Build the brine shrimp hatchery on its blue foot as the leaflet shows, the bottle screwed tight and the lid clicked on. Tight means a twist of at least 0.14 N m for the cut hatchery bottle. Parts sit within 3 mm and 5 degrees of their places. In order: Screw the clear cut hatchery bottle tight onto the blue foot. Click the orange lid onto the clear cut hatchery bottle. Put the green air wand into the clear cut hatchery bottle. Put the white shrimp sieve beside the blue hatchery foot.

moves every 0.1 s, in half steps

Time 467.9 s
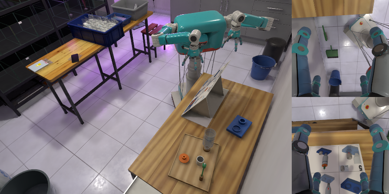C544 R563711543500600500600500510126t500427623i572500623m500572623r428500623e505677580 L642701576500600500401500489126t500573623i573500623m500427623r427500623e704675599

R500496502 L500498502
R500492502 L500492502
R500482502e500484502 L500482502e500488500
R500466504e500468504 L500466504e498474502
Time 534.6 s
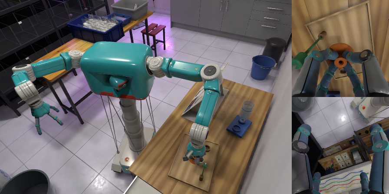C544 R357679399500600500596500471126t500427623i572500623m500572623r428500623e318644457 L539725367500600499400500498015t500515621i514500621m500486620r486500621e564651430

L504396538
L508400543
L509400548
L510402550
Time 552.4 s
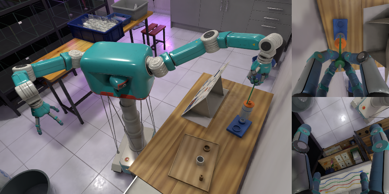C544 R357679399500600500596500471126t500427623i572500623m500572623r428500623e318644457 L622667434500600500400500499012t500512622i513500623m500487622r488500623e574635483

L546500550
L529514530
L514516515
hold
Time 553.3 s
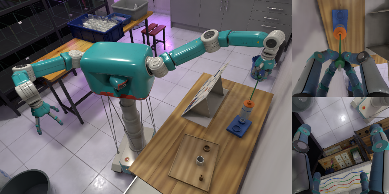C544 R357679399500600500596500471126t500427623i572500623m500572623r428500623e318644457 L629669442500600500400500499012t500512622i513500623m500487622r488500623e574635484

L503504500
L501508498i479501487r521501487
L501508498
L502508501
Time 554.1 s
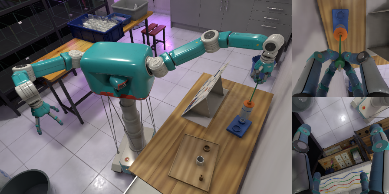C544 R357679399500600500596500471126t500427623i572500623m500572623r428500623e318644457 L630674442500600500400500499012t500512622i513500622m500487622r488500623e574636485

L500508500i478501487r522501487
Li478501486r522501486
L500500503i478501486r522501486
Li478501486r522501486
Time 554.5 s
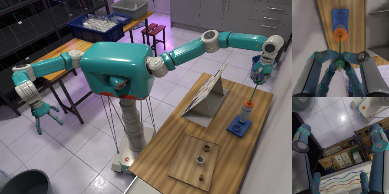C544 R357679399500600500596500471126t500427623i572500623m500572623r428500623e318644457 L630675442500600500400500499012t500512622i513500623m500487622r488500623e574636485

Li478501487r522501487
Li478501487r522501487
L500512500i478501487r522501487
L500534500i478501486r522501486
L499552502i478501486r521501486
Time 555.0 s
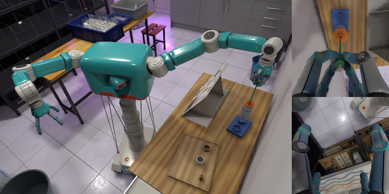C544 R357679399500600500596500471126t500427623i572500623m500572623r428500623e318644457 L630679441500600500400500499012t500512622i513500623m500487622r488500623e574637486

L500562503i478501486r521501486
L500566503i478501487r521501487
L499566502i478501487r521501487e505522512
L499566502i478501486r521502487
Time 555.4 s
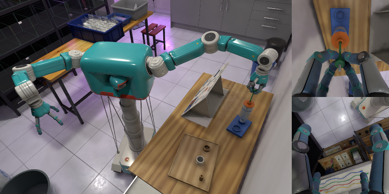C544 R357679399500600500596500471126t500427623i572500623m500572623r428500623e318644457 L629694442500600500400500499012t500512622i513500623m500487622r488500623e575640489

L499564502i478502486r521502487
L499556502i478502486r521502487
L500546500i478502487m501520488r521502487
L500534500i478502487m501520488r521502487
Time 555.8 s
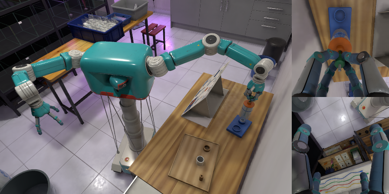C544 R357679399500600500596500471126t500427623i572500623m500572623r428500623e318644457 L629707442500600500400500499012t500512622i513500623m500487622r488500623e576643489

L500524503i478502486m501520488r521502487
L500512503i478502486m501520488r521502487
Li478502486m501520488r521502487
Li478502486m501520488r521502487
L500496500i478502486m501520488r521502487
Lt500487493i480502488m501518489r519502488
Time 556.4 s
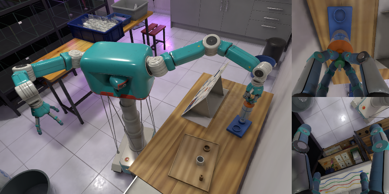C544 R357679399500600500596500471126t500427623i572500623m500572623r428500623e318644457 L629711442500600500400500499012t500512622i513500623m500487622r488500623e576644489

Lt500494497i490501495m500509496r509501495
L500496500500498500500t500501500i501500500m500499500r499500500
Lt500502500i502500500m500498500r499500500
L502496501500502500500t500503500i503500500m500497500r498500500
L500480503t500504500i503500500m500497500r497500500
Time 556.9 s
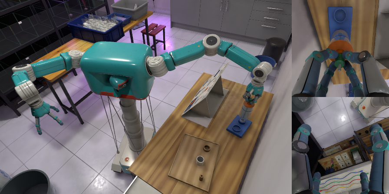C544 R357679399500600500596500471126t500427623i572500623m500572623r428500623e318644457 L629711442500600500400500499017t500515623i516500623m500484623r486500623e576644488

L499454502t500509500i509500500m500491500r489500500
L494440498t500517500i517500500m500483500r481500500e496490507
L488440492t500523500i524500500m500476500r475500500
L470460477501500498500t500523500i524500500m500476501r476500500
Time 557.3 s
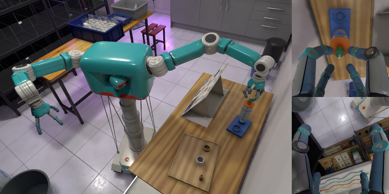C544 R357679399500600500596500471126t500427623i572500623m500572623r428500623e318644457 L628700441500600500400500500047t500531623i530500623m500470623r470500623e575642490

L449480459503500497500
L432500447503500497500t500508500m500491500
L424516441503500497500
L423526439504500498500r498500500e503500481
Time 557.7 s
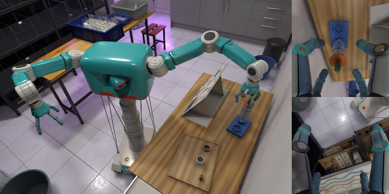C544 R357679399500600500596500471126t500427623i572500623m500572623r428500623e318644457 L615700430503600502400503500079t500546623i546500623m500454623r455500623e574639489

L423532439504500498500e505504473
L423536439503500497500
L423538442504500495500
L425538443504500495500
